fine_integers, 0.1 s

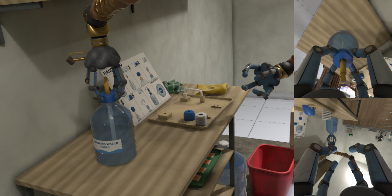R 323 -59 165, 28 96 3, -76 20 62, 60, tips 0 -40 179, 40 0 179, 0 39 179, -40 0 179. L 662 502 258, 0 0 -100, 100 9 0, 58, tips 0 38 178, 39 1 178, 0 -39 178, -39 0 179. Camera -126 1329 615, 56 -76 -32, -82 -56 -10
32298,-5928,16456,-5353,16776,15092,5962,0,-3979,17889,3966,-4,17859,9,3943,17908,-3983,-27,17896,66209,50216,25811,21182,23176,-19,5782,0,3846,17784,3873,96,17840,-14,-3897,17799,-3858,-5,17872

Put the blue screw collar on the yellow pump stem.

32294,-5939,16453,-5358,16781,15088,5956,0,-3977,17894,4000,53,17875,15,3903,17905,-3990,-23,17866,66168,50282,25500,21268,23229,-35,4304,0,2343,17086,1662,144,16869,8,-1886,16948,-1669,-80,16981
